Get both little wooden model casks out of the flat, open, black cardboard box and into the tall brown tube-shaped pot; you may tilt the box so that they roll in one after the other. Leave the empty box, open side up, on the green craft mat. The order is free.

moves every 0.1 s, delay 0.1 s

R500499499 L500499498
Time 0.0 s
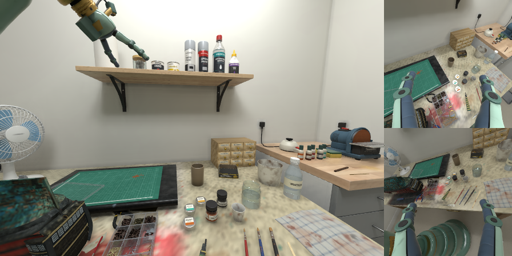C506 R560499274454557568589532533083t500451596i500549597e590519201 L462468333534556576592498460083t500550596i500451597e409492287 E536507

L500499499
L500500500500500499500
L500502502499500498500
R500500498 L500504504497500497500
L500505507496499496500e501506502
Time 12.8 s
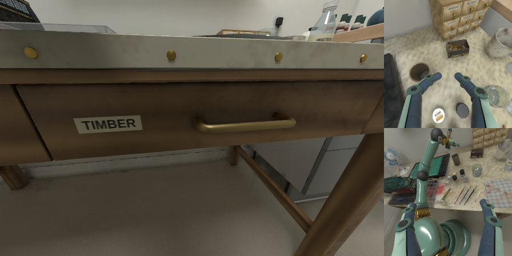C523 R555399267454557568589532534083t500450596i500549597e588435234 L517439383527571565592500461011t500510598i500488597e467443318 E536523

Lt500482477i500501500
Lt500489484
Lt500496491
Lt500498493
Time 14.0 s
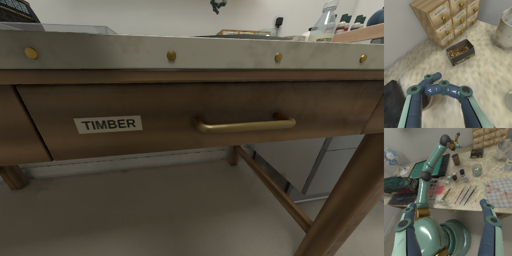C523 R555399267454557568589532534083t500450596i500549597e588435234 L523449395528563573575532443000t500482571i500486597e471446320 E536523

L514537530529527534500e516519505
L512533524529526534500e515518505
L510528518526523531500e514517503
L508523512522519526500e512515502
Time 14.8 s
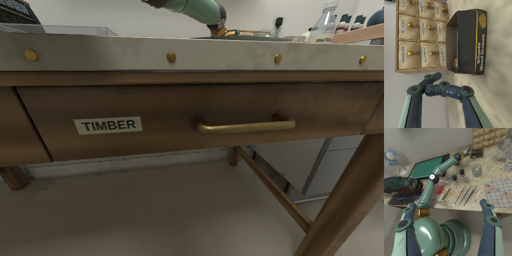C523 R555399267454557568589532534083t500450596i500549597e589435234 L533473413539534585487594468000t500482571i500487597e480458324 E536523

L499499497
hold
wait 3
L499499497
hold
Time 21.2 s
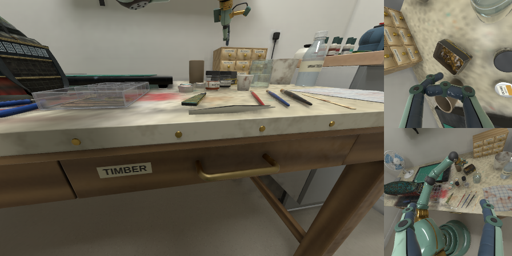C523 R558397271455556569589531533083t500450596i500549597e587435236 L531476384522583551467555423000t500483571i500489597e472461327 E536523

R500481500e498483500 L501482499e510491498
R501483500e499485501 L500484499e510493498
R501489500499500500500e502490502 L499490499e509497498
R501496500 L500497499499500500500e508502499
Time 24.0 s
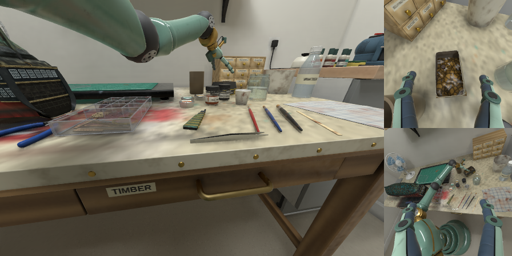C524 R556402274454557568589531533083t500450596i500549597e585439238 L528500397551571547559510420083t500550596i500451597e469486327 E536523

L500504501497493493500
L499502500498496495500
hold
hold
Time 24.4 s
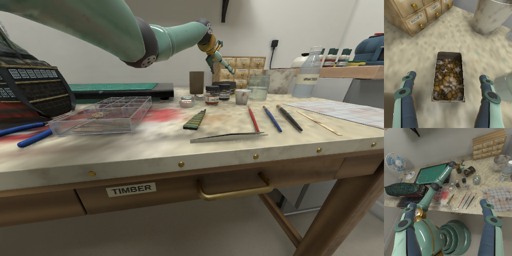C524 R556402274454557568589531533083t500450596i500549597e585439238 L528502398554568549567501425083t500550596i500451597e469488327 E536523

L500500498
hold
hold
hold
L502507501e506498500
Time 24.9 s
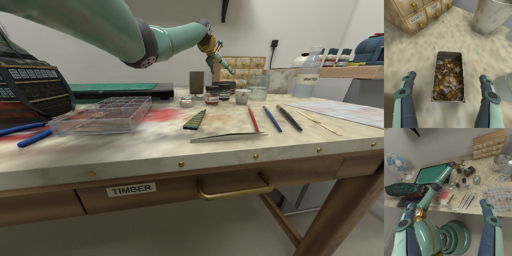C524 R556402274454557568589531533083t500450596i500549597e585439238 L528502398554568549567501425083t500550596i500451597e469489327 E536523

L505515503500499500500
L507520504
L509522504
L507519504
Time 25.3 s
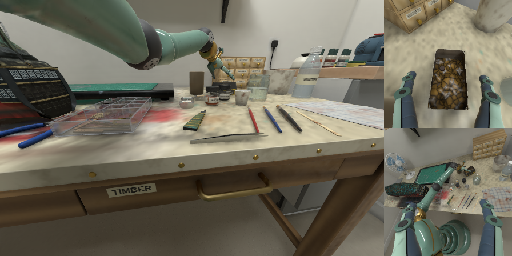C524 R556402274454557568589531533083t500450596i500549597e585439238 L530508400554568549567501426083t500550596i500451597e471490327 E536523

L505515502
L503508500
hold
hold
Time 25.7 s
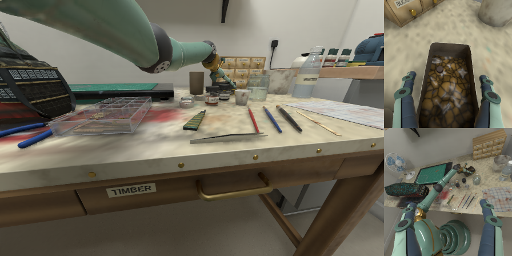C524 R556402274454557568589531533083t500450596i500549597e585439238 L533515402554568549567501426083t500550596i500451597e476491326 E536523

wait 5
Lt500495500i500505500
hold
Lt500496500
Lt500496500i500504500
Li500504500
L499498497t500497500i500504500
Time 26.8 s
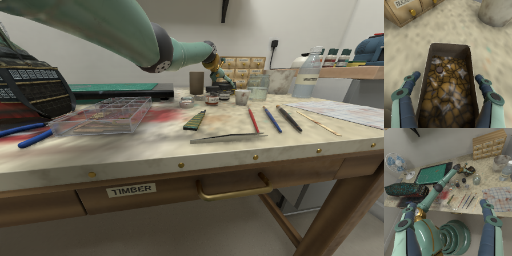C524 R556402274454557568589531533083t500450596i500549597e585439238 L533515402554568549567501426074t500543597i500458597e477491326 E536523

Lt500497500i500504500
L499499498i500504500
Lt500497500i500504500
Lt500502500i500504500
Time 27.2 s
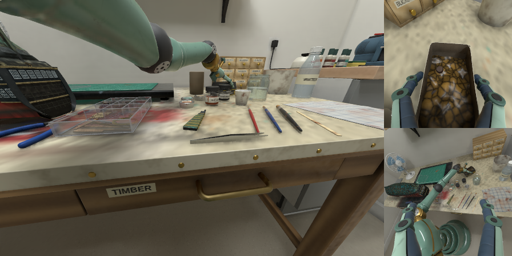C524 R556402274454557568589531533083t500450596i500549597e585439238 L533515401554568549567501426067t500540597i500462597e476491326 E536523

R499500499 Li500504500
Lt500499500i500501500
Lt500484501i500520499
Lt500470497i500538490
Lt500464493i500548480
Li500548480
Lt500465492i500549478
hold
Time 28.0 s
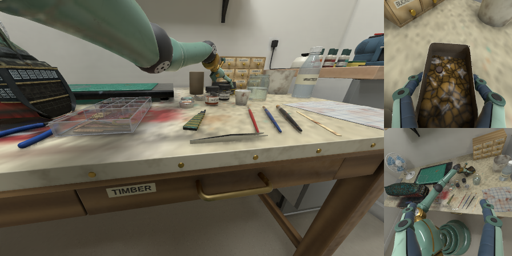C524 R556402274454557568589531533083t500450596i500549597e585439238 L533515401554568550567501426061t500537597i500465597e476491326 E536523

Li500548479
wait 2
L499499498502500498500
L499499498504500495500
L499500498505500494500
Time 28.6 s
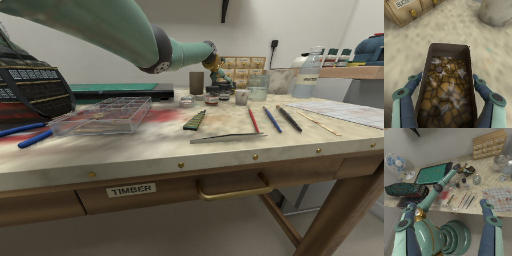C524 R556402274454557568589531533083t500450596i500549597e585439238 L533515401554567550567501426061t500537596i500465597e475492326 E536523

L499500498505500494500
L499499498505500494500
L499495498505500494500
L499483498
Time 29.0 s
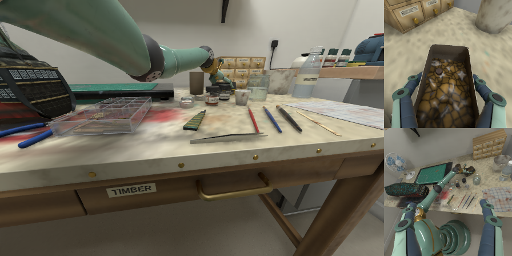C524 R556402274454557568589531533083t500450596i500549597e585439238 L533515401560558555568501426060t500537596i500465597e471496325 E536523

L499469497
L497461498502501501500
L494457498502501503500
L491453499503501506500
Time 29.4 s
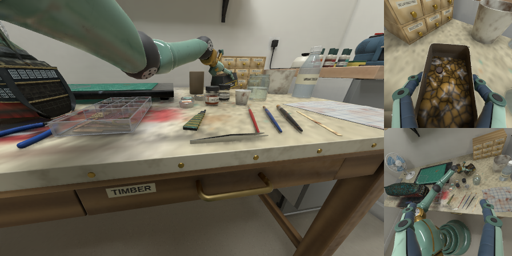C524 R556402274454557568589531533083t500450596i500549597e585439238 L532505401561555557567502426060t500537596i500465597e469493326 E536523

L488449500504502509500
L483449501506503512500
L479453501507503514500
L472467503507503515500e498474501
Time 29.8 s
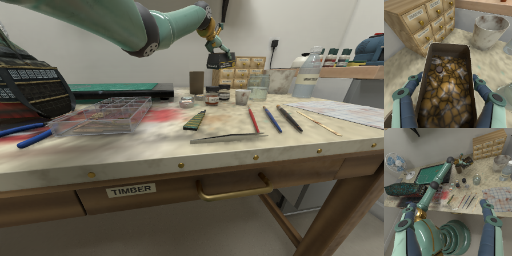C524 R556402274454557568589531533083t500450596i500549597e585439238 L527485402555559558564515424060t500537596i500465597e470481328 E536523

L466482505507503516500e491483499
L462493505507503517500e487490500
L462498505507503517500
L462499505508503517500
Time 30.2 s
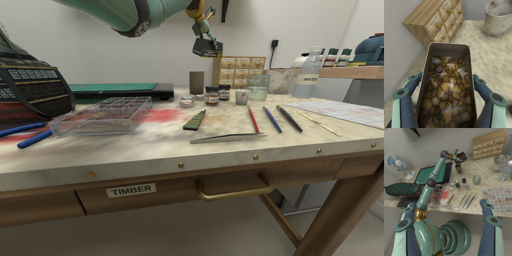C524 R556402274454557568589531533083t500450596i500549597e585439238 L513476405543565563554537424061t500537596i500465597e465474328 E536523

L461499505508503517500
L461500505508503517500
L463500505508503516500
L469500504509504515500
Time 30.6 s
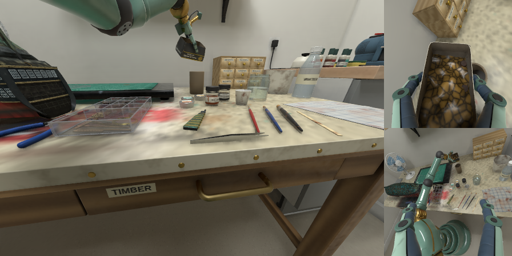C524 R556402274454557568589531533083t500450596i500549597e585439238 L496477408530567568538557428061t500537596i500465597e457474327 E536523

L477501502510505515500
L488503500512506513500
L497505499514506511500
L503505498514507510500
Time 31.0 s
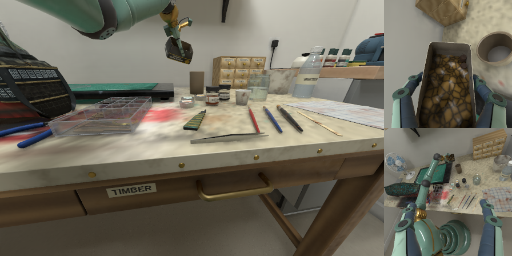C524 R556402274454557568589531533083t500450596i500549597e585439238 L485479411521561576519574435061t500537596i500466597e450476325 E536523

L505505498514508510500
L504505498515508509500
L504505498514507509500
L504505497513507509500
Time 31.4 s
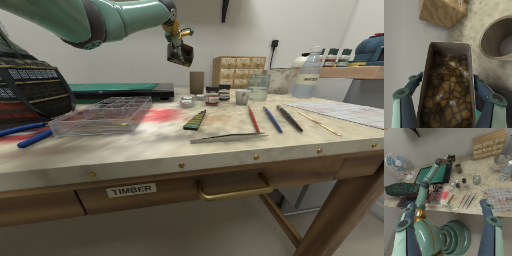C524 R556402274454557568589531533083t500450596i500549597e585439238 L487482411522547585501587452061t500537596i500466597e444480323 E536523

L504504497511506507500
L503502498508504505500
L502500498506503504500
L501499498
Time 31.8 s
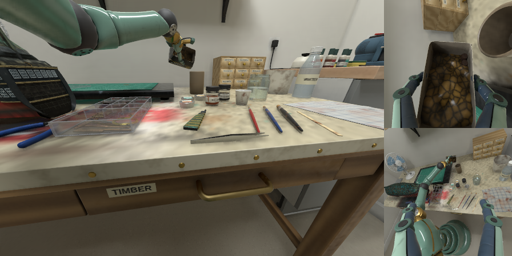C524 R556402274454557568589531533083t500450596i500549597e585439238 L489484411525536590488593466061t500538596i500466597e441483322 E536523

hold
hold
hold
hold
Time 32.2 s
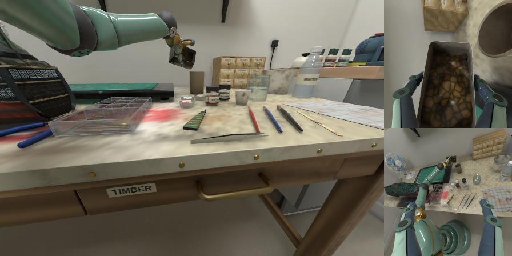C524 R556402274454557568589531533083t500450596i500549597e585439238 L489484411526534590486594469061t500538596i500466597e441483322 E536523

hold
L501497498
hold
hold
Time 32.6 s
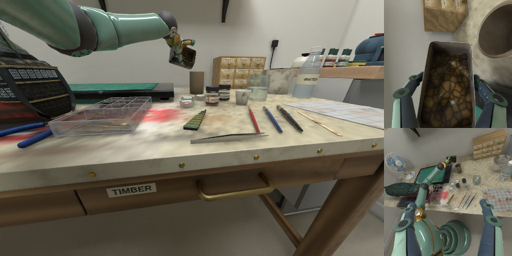C524 R556402274454557568589531533083t500450596i500549597e585439238 L489484411526534590486594469061t500538596i500466597e441483322 E536523

hold
L500498498504500502500
L502499497508500504500
L503500496511500506500e499503499
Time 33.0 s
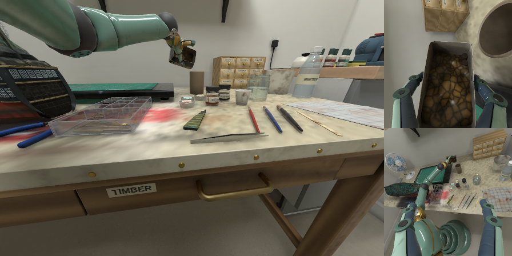C524 R556402274454557568589531533083t500450596i500549597e585439238 L489484411525531592484595472061t500538596i500466597e441484322 E536523

L504501496514501508500e499504499
L505501495516501509500
L506501495516501509500
L505501495517501510500
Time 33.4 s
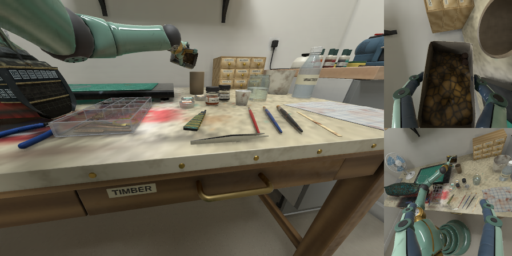C524 R556403274454557568589531533083t500450596i500549597e585439238 L491486410524515596473596492061t500538596i500467597e439486321 E536523

L505501494517501511500
L505499494517500511500
L506498494516499512500
L506498493515498513500
